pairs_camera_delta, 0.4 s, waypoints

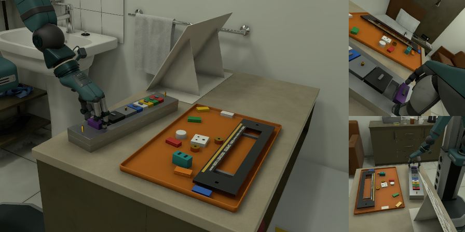R -210 11 925, 4 85 52, 77 31 -55, 35, tips 15 12 124, 15 81 126, 6 44 73. Base. Camera 475, 6 -90 -43

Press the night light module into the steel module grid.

position x=+2 y=-15 z=-6 grip=+1 thumb thumb_x=-1 thumb_y=+0 thumb_z=+0 index index_x=+0 index_y=+0 index_z=+0 middle middle_x=+0 middle_y=+0 middle_z=+2 | base forward=+0 left=+0 turn_left=+0.0
